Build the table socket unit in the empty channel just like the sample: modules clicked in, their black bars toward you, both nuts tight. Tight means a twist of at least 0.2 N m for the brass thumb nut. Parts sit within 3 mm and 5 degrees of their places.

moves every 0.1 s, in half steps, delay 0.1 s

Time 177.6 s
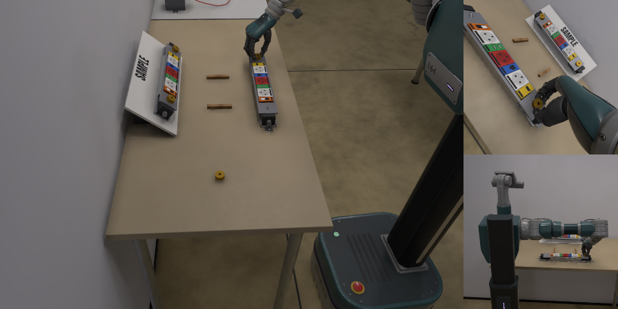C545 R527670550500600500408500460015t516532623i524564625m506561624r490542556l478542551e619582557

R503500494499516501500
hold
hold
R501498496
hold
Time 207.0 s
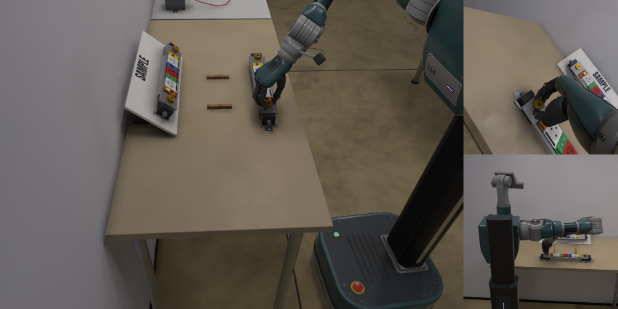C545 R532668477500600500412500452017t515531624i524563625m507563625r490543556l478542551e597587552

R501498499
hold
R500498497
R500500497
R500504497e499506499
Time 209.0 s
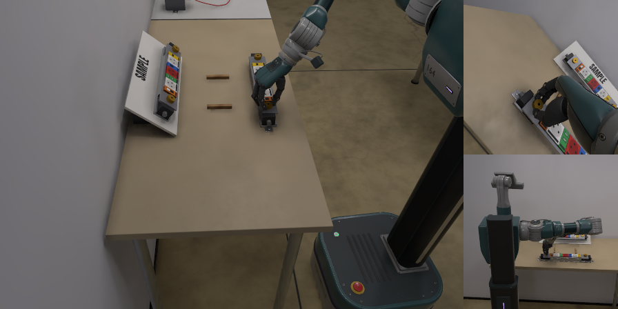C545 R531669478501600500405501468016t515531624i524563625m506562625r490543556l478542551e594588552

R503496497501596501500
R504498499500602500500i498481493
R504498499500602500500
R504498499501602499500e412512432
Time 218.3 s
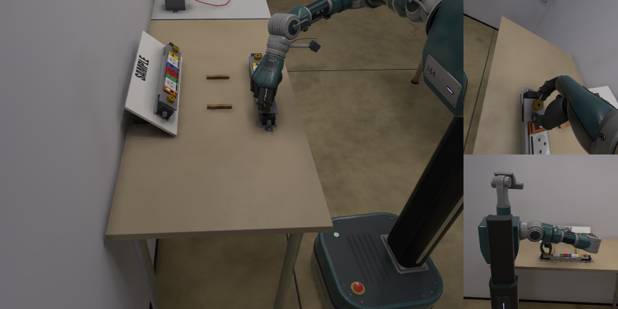C545 R531669477499600500455499411035t515521624i524571626m506572625r490541566l479539559e604612551

R503496497500506500500
R503494497500508500500
R500494497500518500500
R501498499501526501500
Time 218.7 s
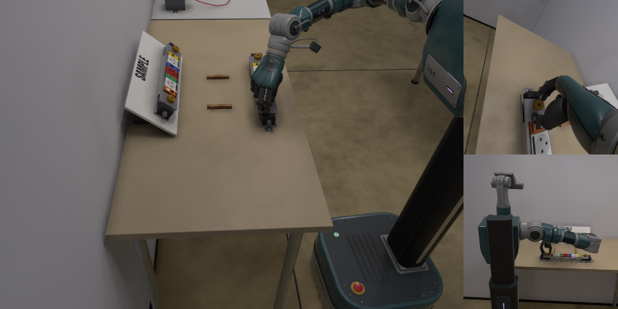C545 R532669477500600500452500413035t515521624i524571626m506572625r490541566l479539559e604612551

R503500497501522501500
R503502497500512500500
R501502499
hold
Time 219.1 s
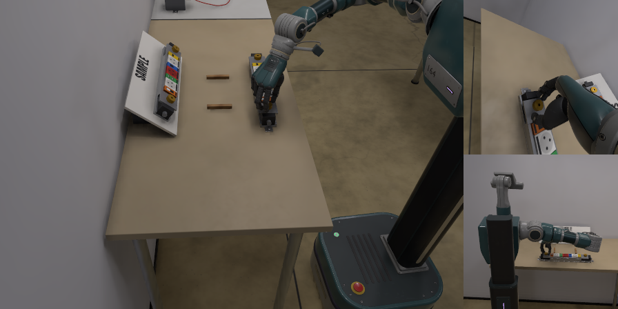C545 R532669477500600500439500421035t515521624i524571626m506572625r490541566l479539559e605610552

hold
hold
R503500497500504500500t500505500i500493499m500495500
R501500496500506500500t500510500i500487499m500489500e506512497
R500498492500510500500t500511500i500487500m500488500e524570482
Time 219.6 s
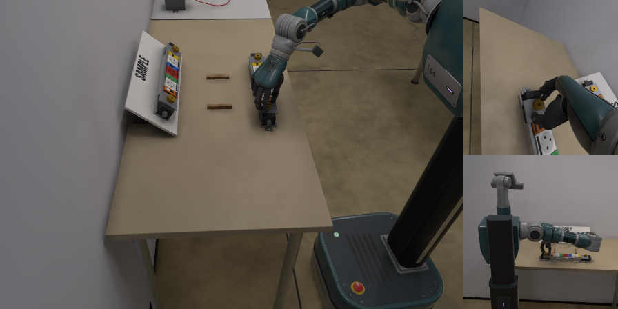C545 R532669477500600500438500422033t515522624i524570626m506571625r490541566l479539559e605610552

R500498494500516500500t500510500i500499500m500495500e542624460
R503500500501524501500t501501500i499501500e552654430
R503500500501528501500t503512496i498494498m500495497r500500499l500500499e550662402
R503500500500532500500t504522492i498486496m499488495r500500497l500500497e538646383
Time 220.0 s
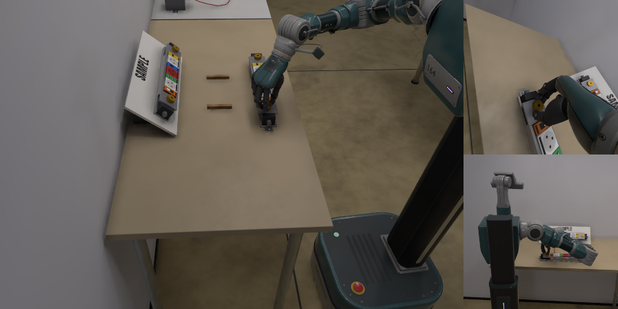C545 R531669477499600500429499429020t514528625i524563626m506563626r490541566l479539559e613632543

R501502499501532499500t504531487i497482493m499484492e524620380
R501500499503532500500r500500497l501500497e514594381
R501500499503540500500m499484493r500500497e508586362
R501500499503552500500t505529489i498483494l501501498e505580332
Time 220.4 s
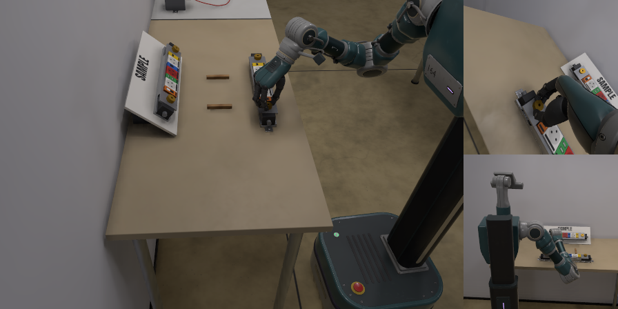C545 R531669477499600500415499448017t514530624i523561625m506562625r490540563l479539556e618659518

R501500499501558499500t504526490i498484494m499486494r500500497l500500498e499562323
R503500500499546499500t505530488i497482493m500485493l500500498e497534367
R504500501500522500500r500501497l500500498
Rm499485493l500501498
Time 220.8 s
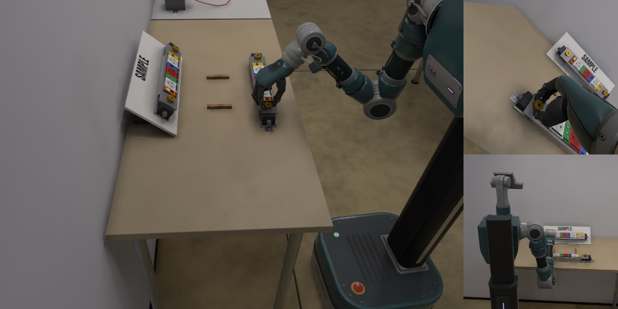C545 R531669477499600499402499482016t513530624i524561625m506561625r490540559l479540554e619672485

Rr500501498
R504500499501500499500
hold
Rt505529488r499501499l500501499
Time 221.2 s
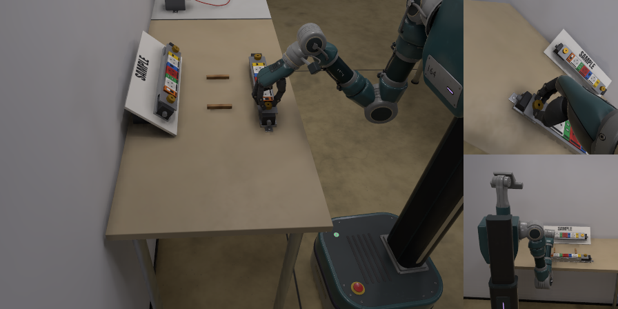C545 R531669477499600499401499485016t514530624i524561626m506561625r490541557l479541552e619672483

Rt503518494i498489496m500491496r500501499
R506502500503494500500t500503499i500498499m500498499r501500500l500500501
R506504500503492500500t500499500i500501500m500501500r500499501l500499501
R504504501501492499500t500498500i500501500m500501500
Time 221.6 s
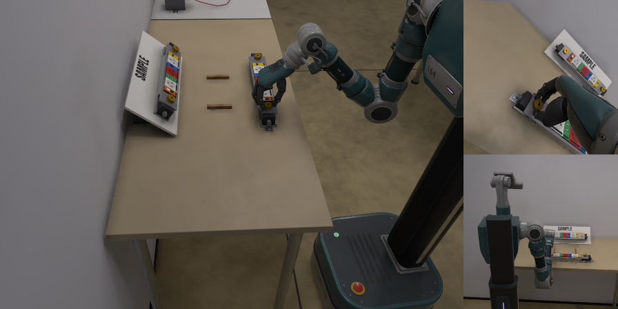C545 R531669477499600500401499483018t514530624i525564626m506563625r491542557l478541552e619672483

R503502500500488500500t500497500i499500500m500501500
R501498499500480500500t500497500i499500499m500501499e498494532
R503498497500466500500t500493500i499506499m500506499r500500502l501500502
R501498499500442500500i499508499m500509499l501498503
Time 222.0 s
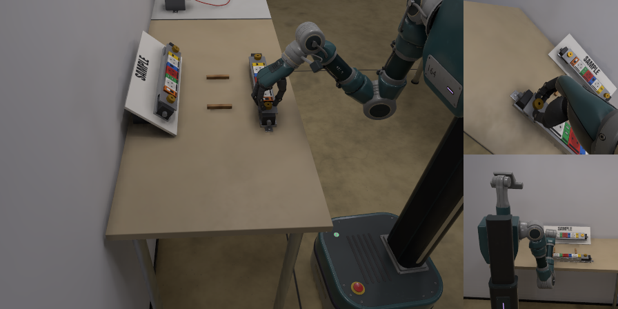C545 R532669478500600500404500472024t514527624i524567626m506565625r490541557l478541552e619671487

R501498499500422500500t501496500i499507499m500507500r500499506l501499505e474474589
R500498500500404500500i500502500m500502500
R500496500500394500500m500499501r500500502l500500503e449450599
R499496499499390501500t500500501i501498501r500500502e440432608
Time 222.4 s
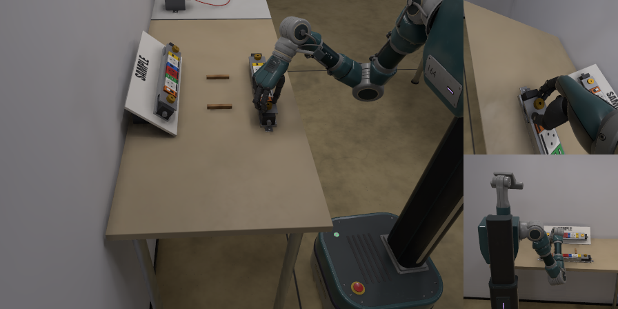C545 R532670478500600501437501422036t515522624i523574625m506573625r490540563l479539557e613666503

R500496497499390501500r500500502l500500502e433410615
R501496499497390500500i500499500e422400600
R500496500499392499500r500500502e412396576
R500496500499392499500e407400548
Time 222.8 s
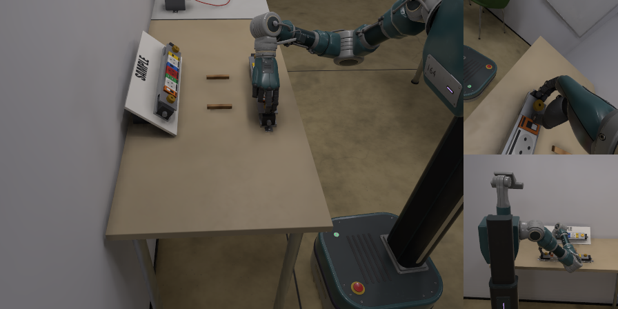C545 R532669477499600500514500401035t515522625i524572626m506572626r490540565l479539559e599649525

R500496500499392499500e409410521
R503498500499392499500e412420501
R503498500500392500500e420428489
R501498499500392500500e425432480
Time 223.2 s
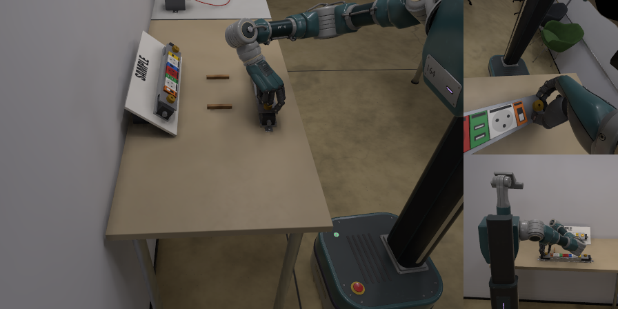C545 R532669478500600500581500442035t515522625i524572625m506572626r490540566l479539559e579630531

R500498497500392500500e430432476
R501498499500392500500e440432478
R504498499500392500500e449432479
R503500497500392500500e458436479
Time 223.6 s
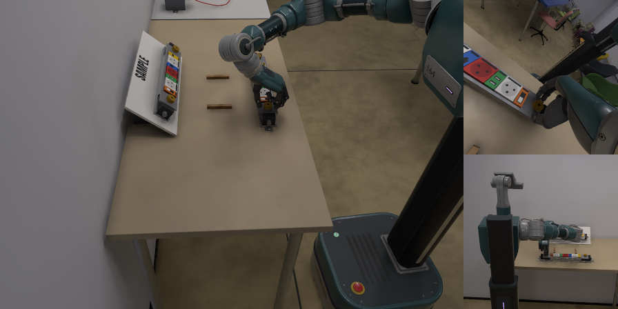C545 R531669478500600499598500519035t515522625i524572625m506572626r490540566l479539559e564615526

R503500497501392499500e464434479
R503500497501392499500e468424481
R503500497500392500500e473410484
R504500499500392500500e483414488
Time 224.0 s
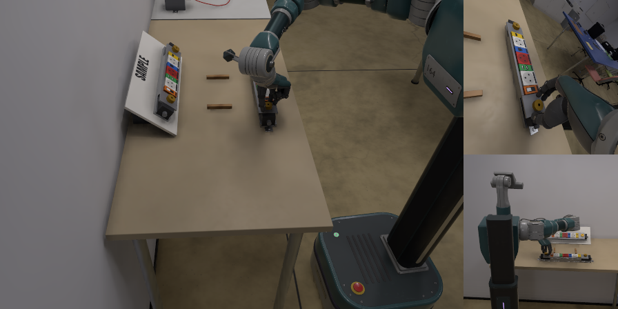C545 R531669478500600500554500584035t515522625i524572625m506572626r490540566l479539559e556600522

R504498501501392499500
R504500501501392499500
R504502501500392500500
R504500499500392500500
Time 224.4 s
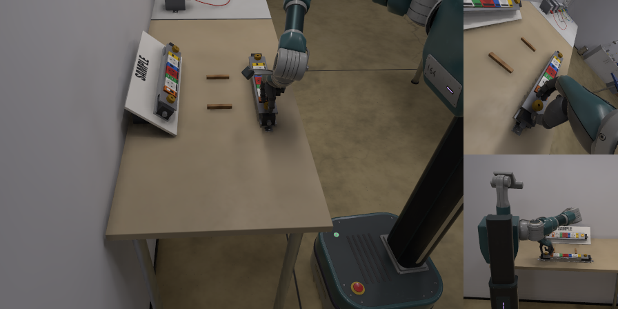C545 R531669478501600500475500597035t515522625i524572625m506572626r490540566l479539559e556587523

R504498499500398500500
R503500497501408501500
R503500497500424503500e571516565
R504500499499448501500e564526555
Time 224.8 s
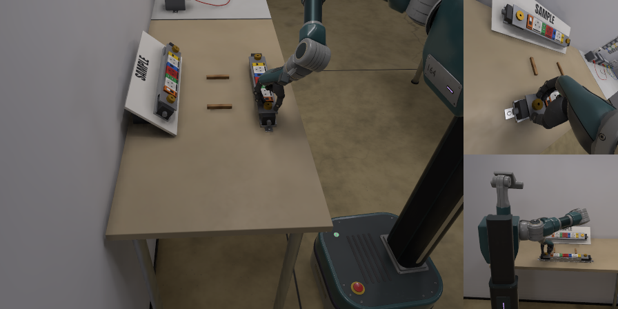C545 R531669478500600501417500556035t515522625i524572625m506572626r490540566l479539559e566584534

R504500501500470500500
R500500500
R499500499499498501500
hold
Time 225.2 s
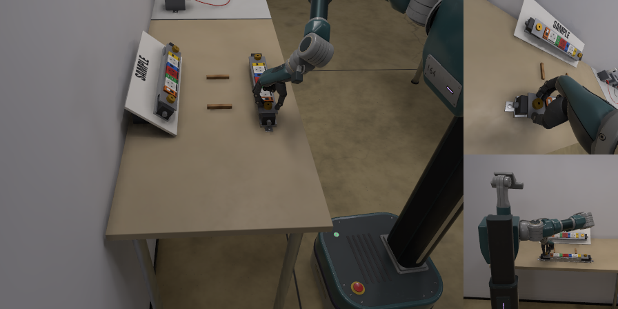C545 R532670478500600501408500538035t515522625i524572625m506572626r490540566l479539559e574587541

hold
hold
R501498499500504500500t500503500i500498500m500498500
R500498497500508500500t500508500i500493500m500492500
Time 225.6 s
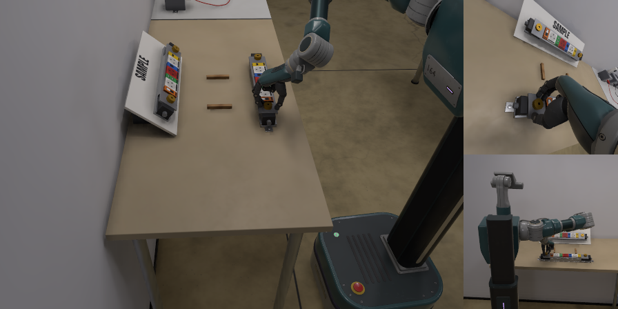C545 R532670478500600500408500538035t515522625i524572625m506572626r490540566l479539559e575588542

R500500497500514500500t500513500i500488500m500487500
R501500499500524500500t500511500i500488500m500488500
R503500497500544500500t501507498i499497499m500498498r500500499
R503500497501564499500t503519493i498494497m500495496r500500497l500500498
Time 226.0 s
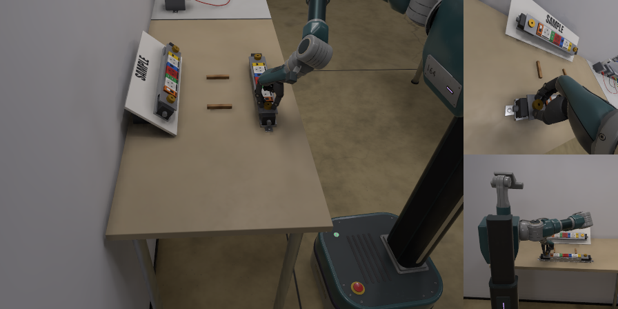C545 R531669478500600500414500552018t514530626i525563626m506562627r490540566l479539559e572588539

R503500497501580499500t504528488i497489495m500490494l501500497
R501500499500592500500t504528488i498487495m500488494r500500497
R500498500500598500500i498486495r500500497l501501497
R500498500501598499500r500500497e460498453
